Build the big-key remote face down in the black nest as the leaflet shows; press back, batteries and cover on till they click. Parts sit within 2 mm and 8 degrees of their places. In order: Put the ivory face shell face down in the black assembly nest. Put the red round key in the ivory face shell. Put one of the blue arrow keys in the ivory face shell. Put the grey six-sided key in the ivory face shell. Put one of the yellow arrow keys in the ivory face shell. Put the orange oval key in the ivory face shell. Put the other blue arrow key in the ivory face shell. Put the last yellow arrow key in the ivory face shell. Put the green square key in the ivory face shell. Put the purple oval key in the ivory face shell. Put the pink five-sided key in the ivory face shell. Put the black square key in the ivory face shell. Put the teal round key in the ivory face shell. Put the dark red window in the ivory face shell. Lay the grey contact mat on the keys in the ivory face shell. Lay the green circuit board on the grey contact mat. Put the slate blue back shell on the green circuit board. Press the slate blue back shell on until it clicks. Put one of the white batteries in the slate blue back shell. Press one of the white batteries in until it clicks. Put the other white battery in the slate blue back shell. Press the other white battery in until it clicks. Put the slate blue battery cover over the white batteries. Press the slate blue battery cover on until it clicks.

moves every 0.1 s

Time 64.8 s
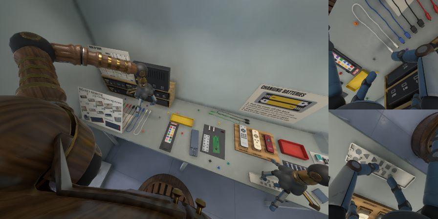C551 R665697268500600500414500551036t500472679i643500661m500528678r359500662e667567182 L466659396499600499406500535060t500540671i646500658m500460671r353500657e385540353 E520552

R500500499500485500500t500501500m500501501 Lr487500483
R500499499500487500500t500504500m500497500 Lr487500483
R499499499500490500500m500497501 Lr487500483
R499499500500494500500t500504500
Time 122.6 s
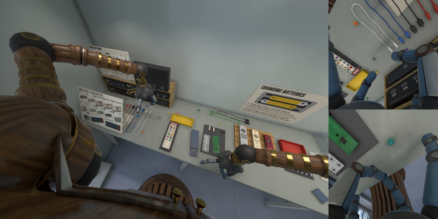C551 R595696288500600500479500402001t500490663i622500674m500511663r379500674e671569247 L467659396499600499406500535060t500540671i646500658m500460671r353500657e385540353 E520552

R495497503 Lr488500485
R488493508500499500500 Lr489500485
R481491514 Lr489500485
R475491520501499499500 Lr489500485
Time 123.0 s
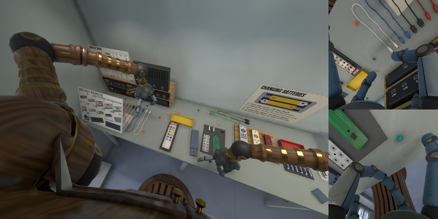C551 R589693293500600500480500402001t500490663i622500674m500511663r379500674e670570253 L466659396499600499406500535060t500540671i646500658m500460671r353500657e385540353 E520552

R471494524501498499500 Lr489501485
R467498527 Lr489501485
R464500530 Lr489501485
R464500531500499500500 Lr489500485
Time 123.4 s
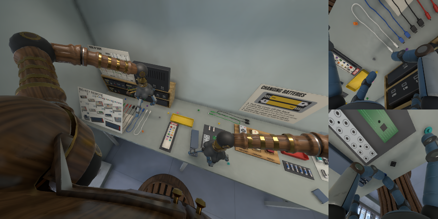C551 R574693306501600500481500402001t500490663i622500674m500511663r379500674e662576270 L467659395499600499406500535060t500540671i646500658m500460671r353500657e385540352 E520552

R463500532 Lr488500485
R462499533 Lr488500485
R461499534501499501500 Lr488500485
R462500534 Lr488500485
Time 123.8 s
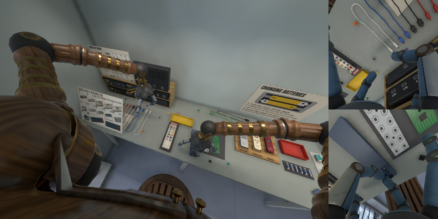C551 R557693321501600500483500401001t500490663i622500674m500511663r379500674e650582289 L467659395499600499406500535060t500540671i646500658m500460671r353500657e385540352 E520552

R463500534 Lr488501485
R464499534500499500500 Lr488501485
R464499533 Lr488501485
R464500533 Lr488501485
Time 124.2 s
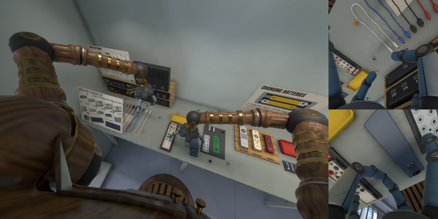C551 R541693336501600499484499401001t500490663i622500674m500511663r379500674e635586304 L467659395499600499406500535060t500540671i646500658m500460671r353500657e385540352 E520552

R466500531501499501500 Lr488501485
R468501529 Lr488501485
R470500527 Lr489501485
R472500526501499500500 Lr489501485
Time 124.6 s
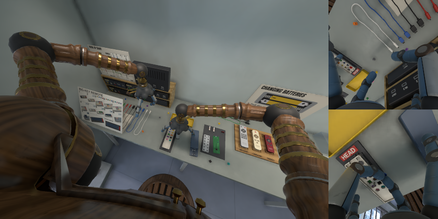C551 R527693349501600499485499401001t500490663i622500674m500510663r379500674e620589313 L467659395499600499406500535060t500540671i646500658m500460671r353500657e385540352 E520552

R475500524e471501516 Lr488501485
R477501520e474500514 Lr489501485
R482502516 Lr488501485
R486505512501499501500 Lr488501485
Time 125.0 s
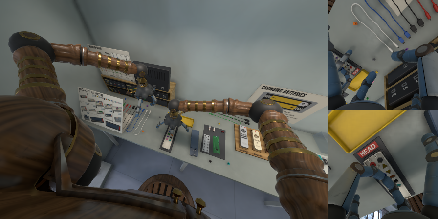C552 R518694357501600499486499401000t500490663i622500674m500510663r379500674e609590320 L467659395500600499407500536060t500540671i646500658m500460671r353500657e385540352 E520552

R491509508 Lr488501485
R495514505 Lr488501485
R498510502501500500500 Lr488500485
R500504499 Lr489500485
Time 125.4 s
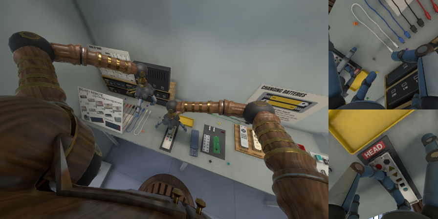C552 R515699360500600499486499401000t500490663i622500674m500510663r379500674e605593320 L467659395500600499406500535060t500540671i646500658m500460671r353500657e385540352 E520552

Lr488500485
Lr488501485
Lr489501485
Lr489501485
Rt500504496i499500501m500495497 Lr489501485
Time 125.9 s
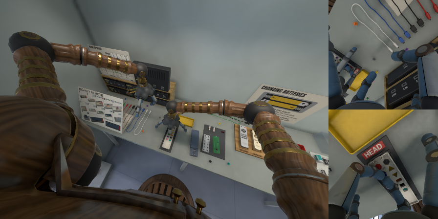C551 R515699360500600500486500401000t500490663i622500674m500510663r379500674e605593320 L467659395499600499406500535060t500540671i646500658m500460671r353500657e385540352 E520552

R501499500 Lr488501485
Lr488501485
R501500500 Lr488501485
R501501499 Lr489501485
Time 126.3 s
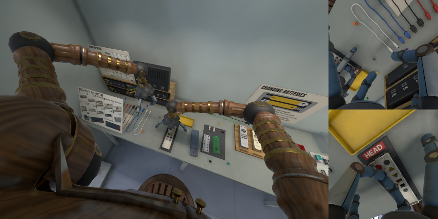C551 R515699360500600500486500401001t500491663i621500675m500511663r379500674e605593320 L467659395499600499407500535060t500540671i646500658m500460671r353500657e385540352 E520552

R501501499 Lr489501485
R501501499 Lr488501485
Lr488501485
R500501499 Lr488500485
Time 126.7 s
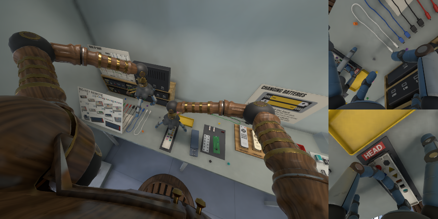C551 R515699360500600500486500401001t500491663i621500675m500511663r379500674e605593320 L467659395499600499407500535060t500540671i646500658m500460671r353500657e385540352 E520552

Lr489500485
R501501499 Lr489500485
Lr489501485
Lr489501485
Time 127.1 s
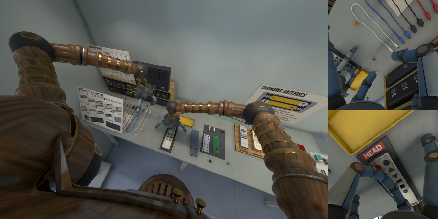C551 R515700360500600500486500401001t500491662i621500675m500511664r379500674e605594320 L467659395499600499406500535060t500540671i646500658m500460671r353500657e385540352 E520552

Lr489501485
Lr489501485
Lr489501485
Lr489501485
Rt500502498 Lr489501485
Rt500501499m500498498 Lr489501485
Rt500499500m500501500 Lr489501485
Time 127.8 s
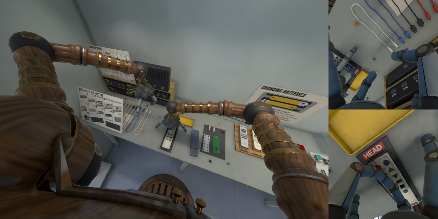C551 R515700360500600500486500401001t500491662i621500675m500511664r379500674e605594320 L467659395499600499407500535060t500540671i646500658m500460671r353500657e385540352 E520552

Lr489500485
Rt500497500m500502500 Lr489500485
Rm500502500 Lr489500485
Rm500502500 Lr489501485
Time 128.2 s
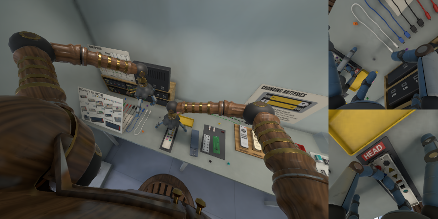C551 R516700360500600500486500401005t500489662i621500675m500513663r379500674e605594320 L467659395500600499406500535060t500540671i646500658m500460671r353500657e385540352 E520552

Ri504500498r495500498 Lr488501485
Rt500499501i514500491r486500492 Lr488501485
Ri516500490m500500499r482500489 Lr488501485
Ri516500489r485500490 Lr489501485
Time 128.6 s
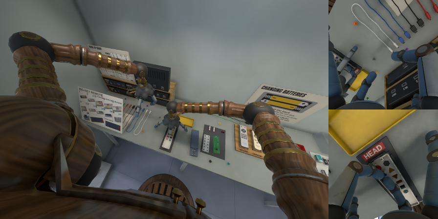C551 R516700360500600500486500401007t500487663i632500668m500514663r367500668e605594320 L467659395500600499406500535060t500540671i646500658m500460671r353500657e385540352 E520552

R500499499i513500491m500499499r489500491 Lr489501485
R500497499i509500493r493500494 Lr489501485
R501494499 Lr488501485
R501491499i503500498 Lr488500485
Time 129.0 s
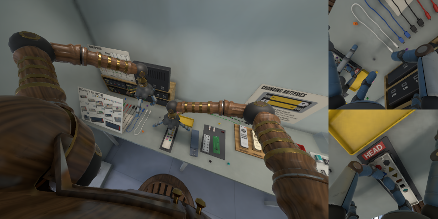C551 R516699360500600500486500401006t500487663i645500658m500513662r358500661e605593320 L467659395500600499407500535060t500540671i646500658m500460671r353500657e385540352 E520552

R501488499r497500497 Lr488500485
R500486499r498500498 Lr488500485
R500490499i501500499 Lr489501485
Rr496500497 Lr489501485
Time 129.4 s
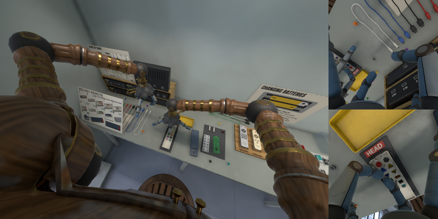C551 R515694360500600500486500401006t500487663i645500659m500513662r357500660e606591320 L467659395499600499406500535060t500540671i646500658m500460671r353500657e385540352 E520552

R501499499 Lr489501485
Rr498500498 Lr489501485
Rt500499500m500501500 Lt500499499m500500499r488501485
R506498500500502500500e503497500 L501498500501500499500r488501485
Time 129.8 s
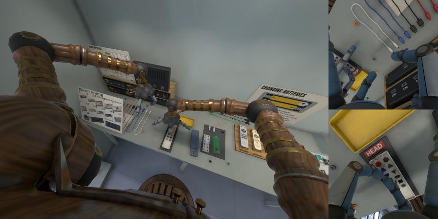C551 R516694360500600500486500401007t500487663i644500659m500513662r354500657e606591320 L467659395500600499406500535060t500540671i646500658m500460670r353500657e385540352 E520552

R513497500500503501500t500498500m500502500e509496497 L501498498501502499500t500498498m500502498r492500490
R522496500500504501500t500498500 L502498496501504500500t500497499i499500501m500504499r499500499
R529495500500505500500t500498500 L503499493501506500500t500494497i495500504m500508497r504499504
R534495502500506500500t500498500m500502501 L503501491501507500500t500490495i492500506m500515493r507499506
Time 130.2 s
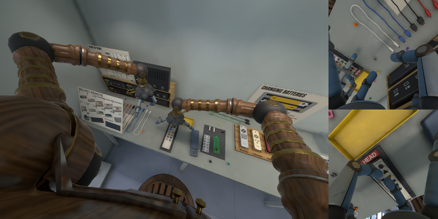C552 R524693360500600500480500402010t500485663i644500659m500515662r354500658e614589317 L467659394500600499409500541052t500536669i645500659m500464669r354501657e385540351 E520552

R536494502500507500500 L502503491501507500500t500488493i492500506m500518491r510499508
R537495502500507500500t500497500m500503500e525495486 L503504492501508499500t500505501i504500496m500495500r501500500
R538496503500507500500e524495486 L504505493500508499500t500505499i507500495m500492500r493500494
R538498503500507500500e523496485 L505506493500508500500t500506500r487500489
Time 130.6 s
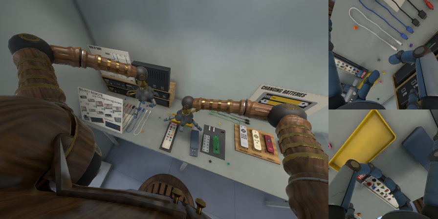C552 R540691362499600500470500405016t500482663i644500659m500517663r354500658e625587311 L468661391501600500414501551044t500534666i643500660m500470664r363500666e384542351 E520552

R538499503500506500500e521498485 L506507494500508500500t500499498i503500498m500498498
R539499504500506500500e520498485 L507506495500507500500t500498498r495500496
R540500504500507500500e519498485 L507506496501507500500t500499499m500503500
R540499505500507500500 L508507496501508500500m500502499
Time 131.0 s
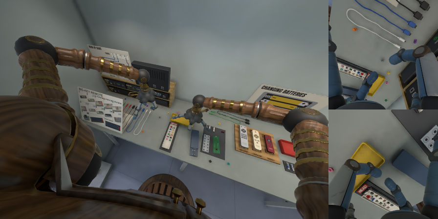C552 R557691364499600500460500408017t500481663i644500659m500518663r354500658e635585303 L471664389501600500421500561045t500532663i646500657m500468663r354500658e386544353 E520552

R540499505500506500500 L509509496500508500500t500496497i497500502m500509495r502500502
R540499506500506500500 L511511498500507500500t500498500i499500500m500503500r500500499
R541500506500506499500 L512513499500507500500t500497500i501500499m500503501
R541500506500506499500e512497488 L513514499500508500500m500501503e515512511
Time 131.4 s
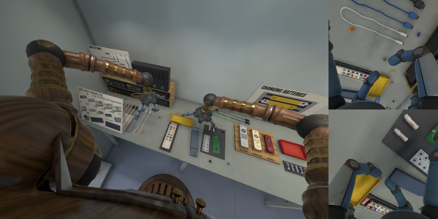C552 R574691367499600500452500412017t500481663i644500659m500518663r354500658e643585296 L475669389501600500428501570038t500530662i645500658m500473662r357500660e389548356 E520552

R540500506500507500500e511496489 L515515500500508500500i501500499m500501500e517512512
R539499505500506500500 L515516501501507500500t500493496i495500504m500509494r498500498e518514512
R540499505500506500500 L515518500501507500500t500497500i499500500m500503500r495500495
R539500505500507500500 L515518501501508500500t500496501i501500499m500503501
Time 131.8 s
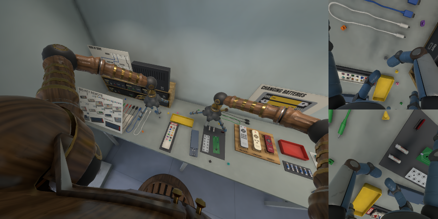C552 R592691370499600500444499417017t500481663i644500659m500518663r354500658e648584290 L481678389501600500437500578027t500525660i643500660m500478659r360500663e395554361 E520552

R537501505500507500500 L514518502500508500500t500498502m500501503r494500495
R535500505501506499500 L513519502500507500500t500497501m500503501
R534500505501506499500 L511519502501507500500t500496500
R533500504500506500500e504500496 L510518501501506500500t500496500m500502500
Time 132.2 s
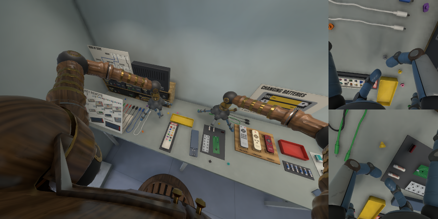C552 R607692373499600500436500423017t500481663i644500659m500518663r354500658e652585284 L487686391500600500447500585023t500522663i646500657m500480663r355500659e401561364 E520552

R531500503500506500500e503499497 L509517501501504500500t500495497i497500503m500508495r501500501e514514506
R527501503500506499500 L507516501500503499500t500499500i500500501m500501500r500500499e512512505
R522505502500505499500 L505514501t500498499i499500501m500503498r501500500
R516509501500504500500 L503512500501501500500t500495497i494500505m500507496r503500502
